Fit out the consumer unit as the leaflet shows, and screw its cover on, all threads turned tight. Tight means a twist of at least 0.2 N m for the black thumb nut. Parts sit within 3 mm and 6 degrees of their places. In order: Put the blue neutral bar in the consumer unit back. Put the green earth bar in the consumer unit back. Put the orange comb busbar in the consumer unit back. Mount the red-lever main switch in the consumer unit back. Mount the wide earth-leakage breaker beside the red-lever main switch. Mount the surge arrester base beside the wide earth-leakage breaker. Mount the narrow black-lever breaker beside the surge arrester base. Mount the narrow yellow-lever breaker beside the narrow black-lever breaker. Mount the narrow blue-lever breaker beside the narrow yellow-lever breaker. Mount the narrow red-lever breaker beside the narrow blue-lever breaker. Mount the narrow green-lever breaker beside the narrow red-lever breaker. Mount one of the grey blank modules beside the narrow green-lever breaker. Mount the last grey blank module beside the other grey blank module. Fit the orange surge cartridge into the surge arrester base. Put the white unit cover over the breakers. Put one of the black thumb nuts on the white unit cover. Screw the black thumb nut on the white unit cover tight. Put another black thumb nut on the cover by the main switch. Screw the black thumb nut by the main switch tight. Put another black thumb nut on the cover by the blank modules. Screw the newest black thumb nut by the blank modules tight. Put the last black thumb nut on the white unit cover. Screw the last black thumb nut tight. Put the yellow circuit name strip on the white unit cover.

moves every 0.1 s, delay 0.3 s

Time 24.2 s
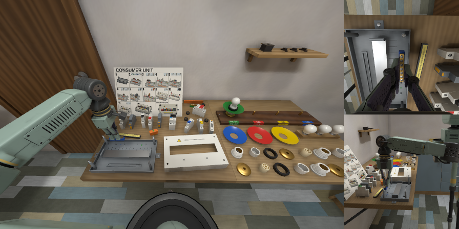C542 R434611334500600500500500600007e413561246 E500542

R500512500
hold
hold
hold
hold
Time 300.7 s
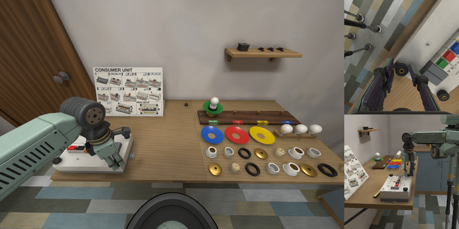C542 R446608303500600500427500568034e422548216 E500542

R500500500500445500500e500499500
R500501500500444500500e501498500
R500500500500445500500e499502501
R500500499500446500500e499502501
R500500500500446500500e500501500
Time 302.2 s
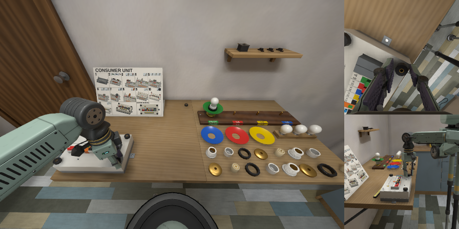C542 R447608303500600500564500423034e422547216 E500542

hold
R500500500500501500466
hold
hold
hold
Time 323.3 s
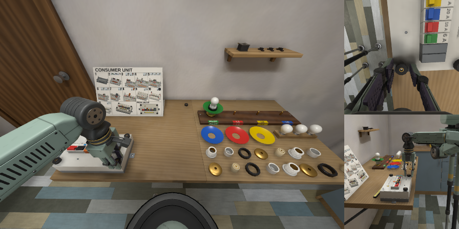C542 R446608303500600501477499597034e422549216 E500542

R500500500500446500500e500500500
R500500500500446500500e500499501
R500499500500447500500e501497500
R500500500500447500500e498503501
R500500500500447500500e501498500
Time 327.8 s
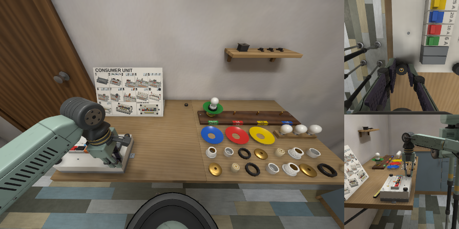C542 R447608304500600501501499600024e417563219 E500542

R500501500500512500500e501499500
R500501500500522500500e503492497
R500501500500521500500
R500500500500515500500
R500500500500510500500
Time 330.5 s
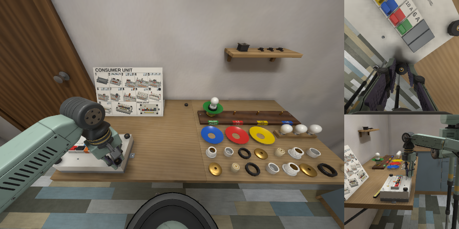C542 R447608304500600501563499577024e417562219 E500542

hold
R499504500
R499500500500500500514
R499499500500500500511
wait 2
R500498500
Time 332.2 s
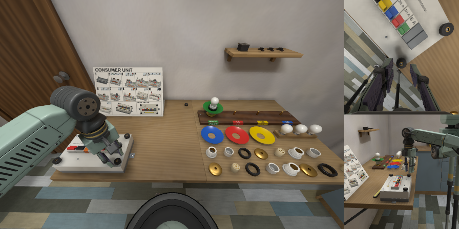C542 R448600305500600501557499582035e418556220 E500542

R530497531500461500500e495492547
R529500532500461500500e496496548
R531501534501461500500e498498551
R532501534501461500500e500502552
R531501534501461500500e503502552
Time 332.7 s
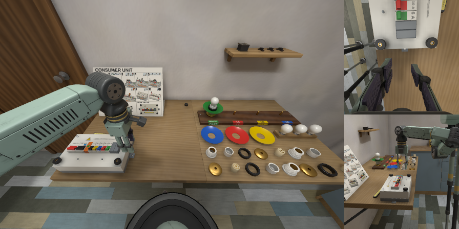C542 R462598320500600500489500599040e418545241 E500542

R531502534501461500500e507500549
R530502533501462500500e509503548
R529503533501461500500e512504546
R529502533501461499500e514506545
R531502533501460500500e518502543
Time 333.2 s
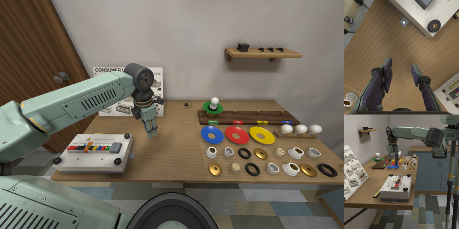C542 R479599339499600500422499563040e420545269 E500542

R530502533501461500500e519505543
R528502534501462500500
R528503536501461500500e525499537
R528503536501461500500e526506538
R528504538501461500500
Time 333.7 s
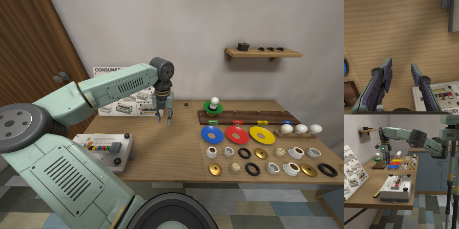C542 R494600355499600499400499503040e430546292 E500542

R527504539501461500500
R528505539501460500500
R527506538501461500500
R525507538501461500500
R523507539501462500500
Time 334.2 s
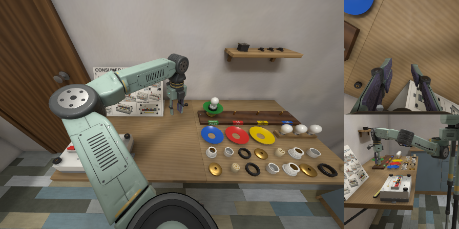C542 R508602375499600499423499436040e447546311 E500542

R522509540501461500500
R520512538501461500500
R516514538502462500500
R513515540502465500500
R509518542501478500500
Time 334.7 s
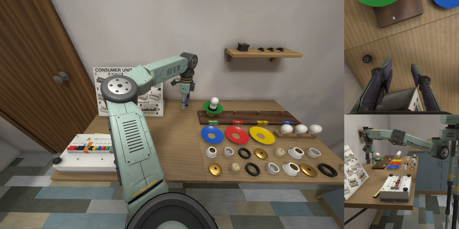C542 R521606396500600498483498402040e467548324 E500542

R506520540501492500500
R503520530
R501517518
R499514509
R499514504
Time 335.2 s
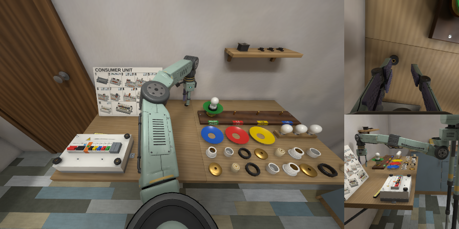C542 R526616415500600498517498401040e488558334 E500542

R499513502
R499510500
R499506500
hold
hold
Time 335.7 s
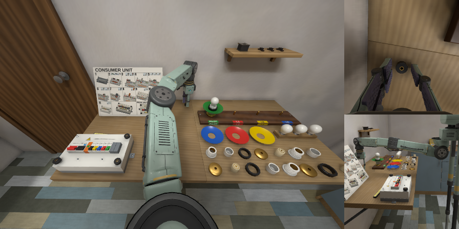C542 R526622417500600499516499401040e490562335 E500542

hold
R501501499500500500460
hold
hold
hold
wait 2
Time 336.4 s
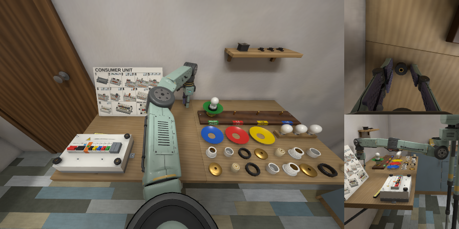C542 R526623417500600499516499401024e489563335 E500542

hold
R500489497
R499477492
R494469482
R488469472
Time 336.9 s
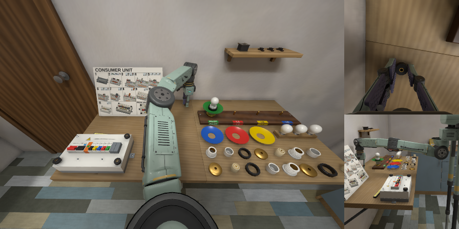C542 R526623417500600499516499401024e489562335 E500542

R482472462499498500500
R478476457499495499500
R475483457499491499500e453482474
R471487459499489500500e453494475
R468491462498488500500
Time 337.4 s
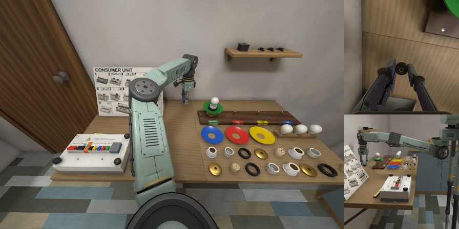C542 R520608404500600501518501402024e470548326 E500542

R465493463498488499500
R461494463499488500500e459498467
R457495464499488500500e458507466
R456496467499487500500
R457496469499488500500
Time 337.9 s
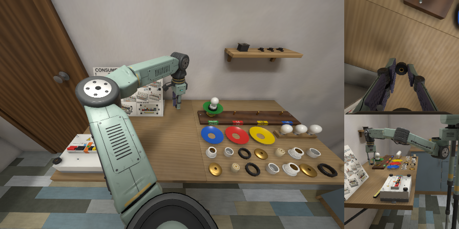C542 R502602381500600501539501408024e446544309 E500542

R457496471499488500500
R456497474499488500500
R456498476499488500500e478500463
R454497476499487500500
R452497477499487500500
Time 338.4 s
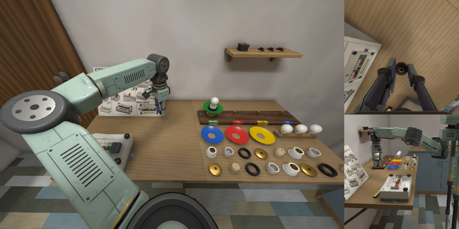C542 R480600365500600501559500419024e430543289 E500542

R450497479499488500500
R449497482499488500500
R449498483500488500500
R448499483500488500500e491505470
R449499484500488500500
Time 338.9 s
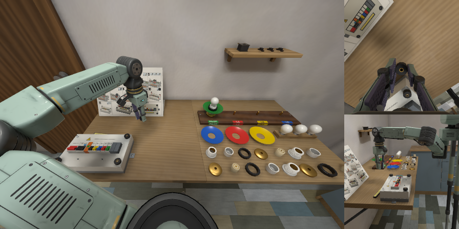C542 R457599354501600500574500432024e422543269 E500542

R450499486499488501500
R450499488499488501500
R451498489500488501500
R449498490500488501500
R449499493500488500500
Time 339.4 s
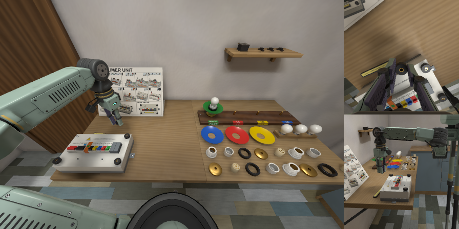C542 R430598346501600500587499451024e418544256 E500542

R449500494500488500500e497507498
R450501492500488501500
R452502488500488501500
R460505485500489501500
R471510485500491501500
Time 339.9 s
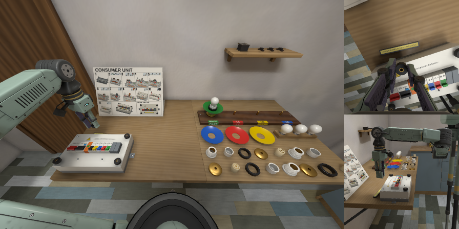C542 R401597340501600500596499473024e417547252 E500542

R483513490500495501500
R491513494
R497508498
hold
hold
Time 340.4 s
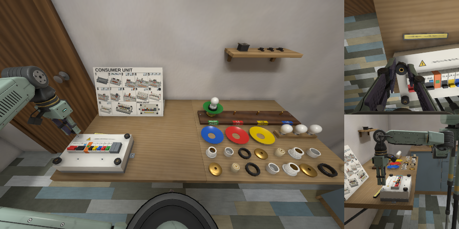C542 R387602334501600500599499486024e416550249 E500542

R500500501
hold
R500502501500498500500
R500503501500496500500
R500504502500495500500
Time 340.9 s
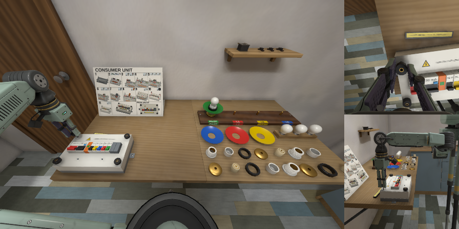C542 R386603334500600500599500486024e416550249 E500542

R500505501500496500500
R500505500
R499506500500499500500
hold
hold
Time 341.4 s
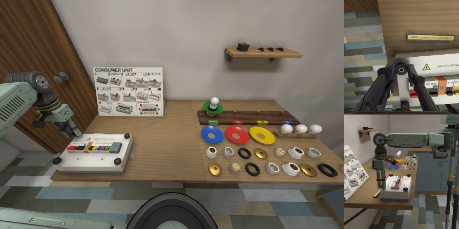C542 R386605335500600500600500492024e416550250 E500542

R499504500
R499501499
hold
R500501499
hold
R500502500
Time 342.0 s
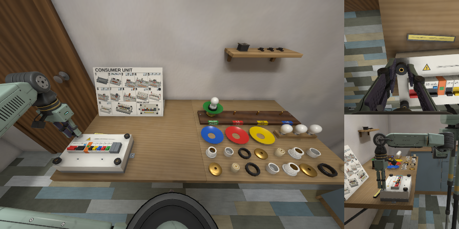C542 R386604335500600500600500492024e416550250 E500542

R499503500
R499503500
R500502501
hold
hold
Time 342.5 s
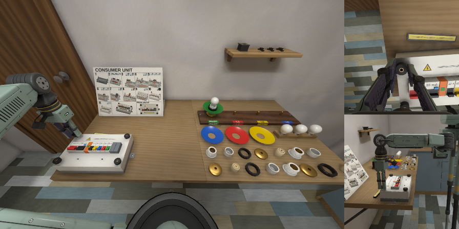C542 R386606335501600500600499492024e415551250 E500542

hold
R500502500
R500503500
R500504500
R500504500
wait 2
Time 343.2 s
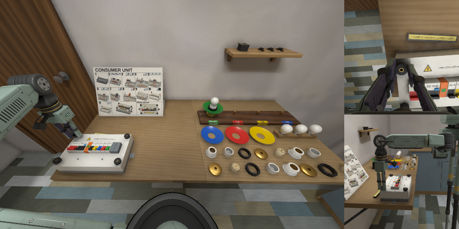C542 R386607335501600499600499492024e415551249 E500542

R500503500500523500500
R500503500500545500500
R500503500500555500500
R500503500500558500500
R500503500500557500500
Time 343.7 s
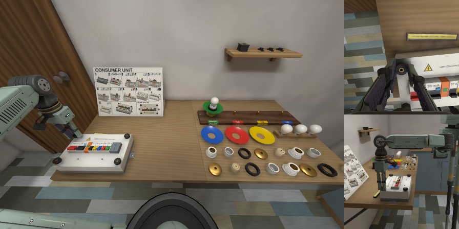C542 R386607335500600500593500463024e415553249 E500542

R500503500500556500500e497513500
R500503500500557500500
R499503501500558500500
R499503501500557500500
R499503500500557500500
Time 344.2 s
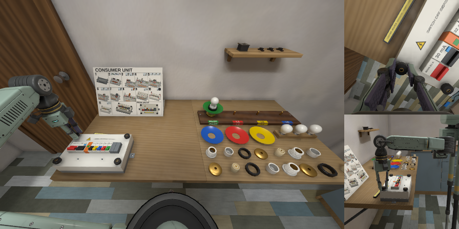C542 R386606334500600499526500403024e414557249 E500542

R500503500500557500500
R500503500500556500500
R500503501500557500500
R500503501500557500500
R500503500500558500500
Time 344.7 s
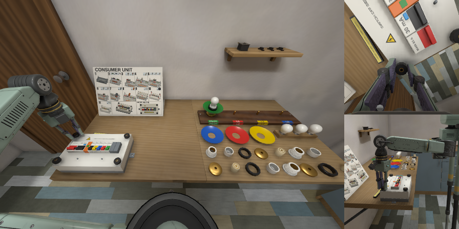C542 R386606334499600500424500436024e413560249 E500542

R500503500500558500500
R500503500500557500500
R500503500500557500500
R500502500500557500500
R500502500500557500500
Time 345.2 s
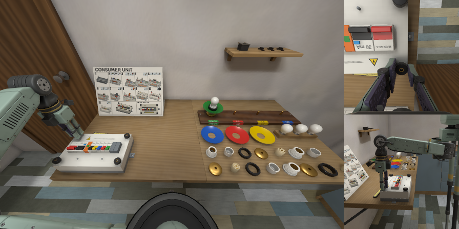C542 R386606335500600500403499523024e412563250 E500542

R500502500500556500500e501494498
R500502500500557500500
R500502500500557501500
R500502500500557500500
R500502500500556500500
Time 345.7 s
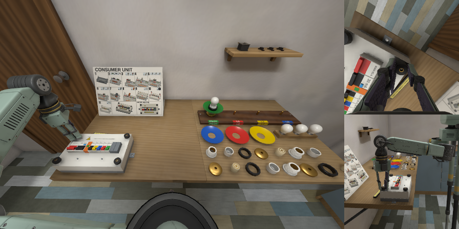C542 R386607335500600501469499595024e412562250 E500542

R500502500500558500500
R500502500500556500500
R500502500500552500500
R499502500500534500500
R499502500500514500500
